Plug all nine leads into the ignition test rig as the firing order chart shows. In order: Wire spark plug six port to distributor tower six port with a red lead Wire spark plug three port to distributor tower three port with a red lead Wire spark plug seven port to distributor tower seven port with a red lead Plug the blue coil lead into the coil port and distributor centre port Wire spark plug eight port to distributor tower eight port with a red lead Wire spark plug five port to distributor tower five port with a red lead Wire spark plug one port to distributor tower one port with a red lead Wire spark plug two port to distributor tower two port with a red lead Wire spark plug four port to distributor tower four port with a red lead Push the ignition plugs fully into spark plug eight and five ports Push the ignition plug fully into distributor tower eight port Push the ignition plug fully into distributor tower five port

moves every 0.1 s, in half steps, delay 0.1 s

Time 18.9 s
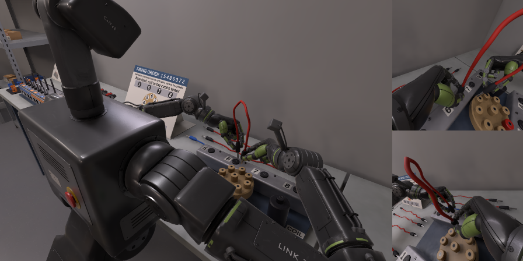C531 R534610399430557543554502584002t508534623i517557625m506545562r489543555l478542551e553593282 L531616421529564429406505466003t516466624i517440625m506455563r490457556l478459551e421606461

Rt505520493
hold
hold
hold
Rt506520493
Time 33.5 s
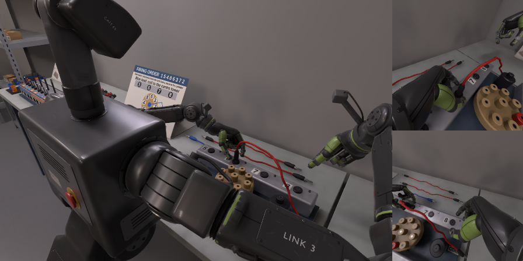C531 R578601376447584515561525575022t515521624i515572625m506544574r490540566l479539560e558581285 L530626421524569431406499466020t516477624i515428625m506457570r490459562l478460556e421608460

R505536451492502488500 Lm500500502r500500502
R495542458492502488500 Lr500500502
R491546460494502487500e468420467 Ll501500501
R493546459494502487500 Lr500501501
R494542461494502487500
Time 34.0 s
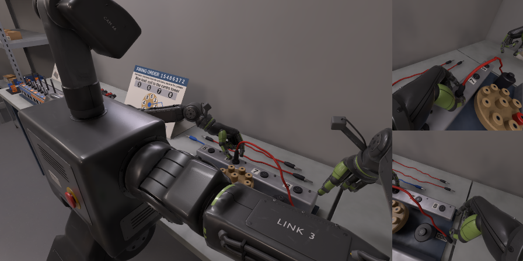C531 R579614361459591510565522573022t515521624i515572625m506544574r490540566l479539560e548557271 L530626421524568431406499466016t515475624i515431625m506457574r490459565l478460559e421608460

R494540465495502489500 Lr500501501l500501501
R494530474496502493500
R496518482497502495500
R497506490
R496500497
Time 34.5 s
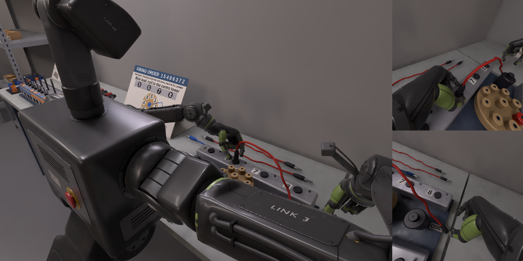C531 R579623354466594507568520571022t515521624i515572625m506544574r490540566l479539560e544551269 L530626421524568431406499466016t515475624i515431625m506457574r490460566l478461560e421608460

hold
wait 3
R495496503
hold
hold
R497498499
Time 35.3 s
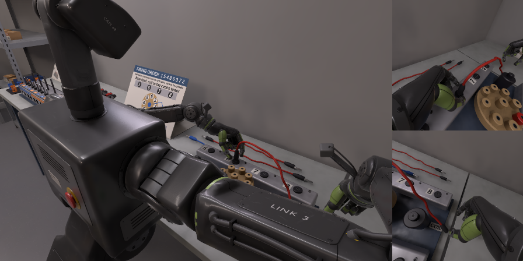C531 R579623354466594507568520571022t515521624i515572625m506544574r490540566l479539560e544551269 L530626421525568431406499466016t515475624i515431625m506457574r490460566l478461560e421608460

hold
R497498499499500498500
R495502498499502498500 L497496499
R492508497496504497500 L497496499499500498500
R488518499495506494500 L499494498
R484524499494508492500 L500494500496500497500
R483528497492508493500 L500492500
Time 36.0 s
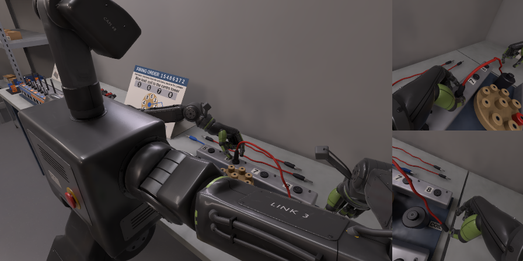C531 R578625354468595505570520568022t515521624i515572625m506544574r490540566l479539560e544550270 L530626421525568431406500466016t515475624i515431625m506457574r490460566l478461560e421609460

R483528497493508490500 L499494498496500497500
R485524496494508492500 L499492498496500497500
R487518497495508494500 L497494499t500497500i500504500
R493510499 L497494499499500498500
R495504498498502496500 Lt500497500
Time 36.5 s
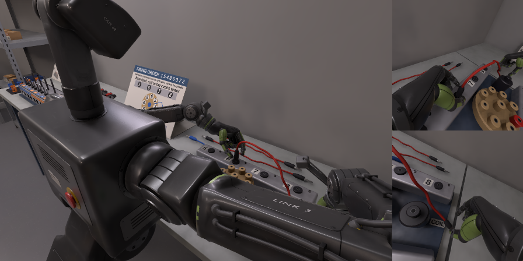C531 R574633353476597501577518561022t515521624i515572625m506544574r490540566l479539560e546550271 L531624420526565429406501466014t515474624i515433625m506457574r490460566l478461560e421609459

Lt500497500i500504500
R496498500500500500500 Li500504500
Lt500497500i500504500
Lt499497500i500504500
Li500504500
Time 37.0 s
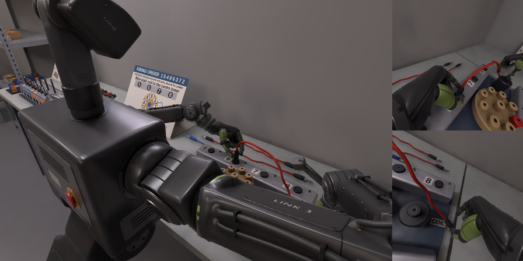C531 R574634353476597501578518560022t515521624i515572625m506544574r490540566l479539560e546550271 L531624420526565429406501466008t515470624i515438625m506457574r490460566l478461560e421609459

Lt500502500i501504500
Lt500499500i500501500
Lt502483495i503516494m500500499r500500498l501499499
R497498499 Lt504467486i506531484m500500497r500500497l501500497
Lt506458477i509539474
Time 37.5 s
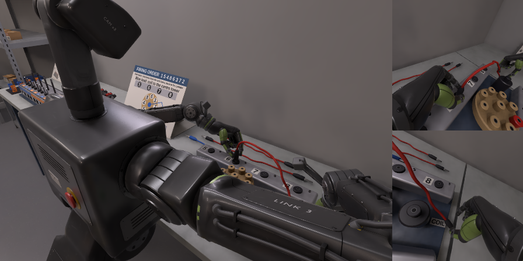C531 R574634353476597501578518561022t515521624i515572625m506544574r490540566l479539560e546550271 L531624420526565429406501466004t515468624i516442625m506456573r490460565l479461559e421609459

Lm500500497r500500497l501500497
Lt506459478i509539475m500500497r500500497l501499497
Lm500500497
R496502500499500498500 Lt506460478m500500497r500500497l500500498
R494508501t500504500i500496500 Lm500500497l500500498
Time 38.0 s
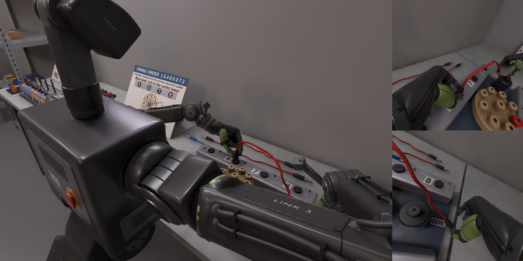C531 R574634353477597501578518560022t515521624i515572625m506544574r490540566l479539560e546550271 L531624420526565429406501466003t515467624i516442625m507456568r490460561l479460554e421609459

R489518501499500498500t501511498i501489498m500500499r500500499l500500499 Lm500500497r500499497l500500498
R487524500498498496500t500504500i500496500m500499500r500500499l500501500
R487524500t500503500i500496500r500501500 Lm500500497r500499498l500499498
R491520500i499499501m500500501r500500501
R494512501t500502500i500497500
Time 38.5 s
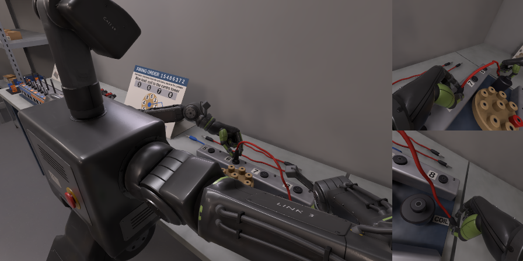C531 R572641353478598500577517561012t515528624i515565625m506543574r490541566l479540560e547554272 L531624420526565429406501466003t515467623i516442625m507456564r490459557l479459552e421609459

R496506500t500503500i500496500l500499500 Lm500499499r500499499l500499499
Rt500504500i501495500
Ri500496500
Rt500503500i501495500 Lr499498499
R498496501t499503500i500495500
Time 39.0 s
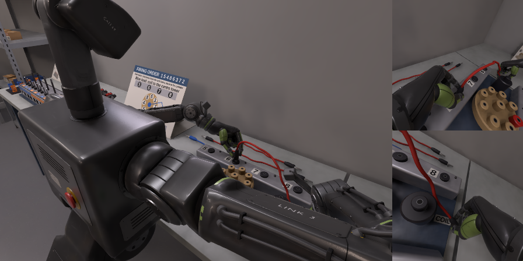C531 R572642353478598500577517561005t515532624i516560625m506543575r490540567l478539560e548555272 L531624420526565429406501466003t515467623i516442625m507455563r490458556l478458551e421609459

R498490501t500503500i500499500
R496480504t501507498i501492497m500500499r500500499
R495470507t502518494i503481492m500500497r500500497l501500498
R493464508t502519493i504480491
R493468508t502520493i504480492m500500497r500500497l501501497
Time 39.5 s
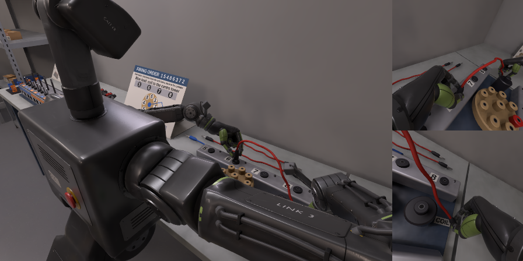C531 R571636354478598500577517561000t516540622i517550623m506544572r490540564l479539558e547552271 L531624420526565429406501466003t515467623i516442625m507455563r490457556l478458551e421609459

R494478505m500500497r500500497l501500497
Rt502515494i501486493m500500497r500500497l501500497
Rt499498502i496503502m500500504r500500503l500500503
Rt499499502i497503503
Rt500501502m500500504
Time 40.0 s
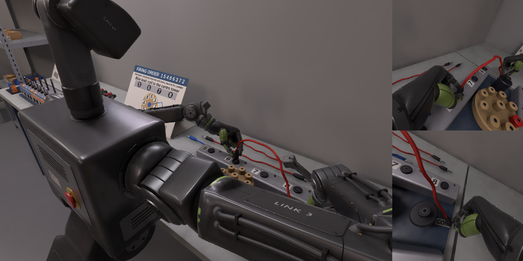C531 R571634355478598500577517561000t515539623i517551624m506543572r490540563l479539557e547552271 L531624420526565429406501466003t515467623i516442625m507455563r490457556l478458551e421609459

Rt500493501i499505501
R498496501501500502500t500485500i498517500
R498496501504500503500i499516499
R498498501509500505500
R498500501512500507500t500497500i500505499
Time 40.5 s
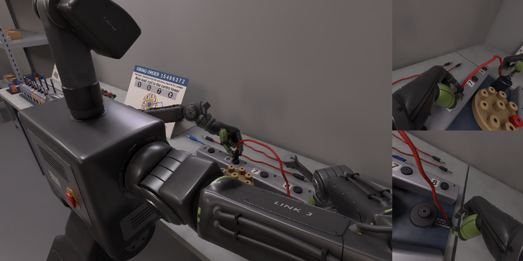C531 R571634355477597502577517561014t515526624i515566626m506543574r490540566l479539559e546551271 L531624420526565429406501466003t515467623i516442625m507455563r490457556l478458551e421609459

R498502501513502509500
R496504502512502507500
R495508503509500505500
R493514504506500504500
R491522504
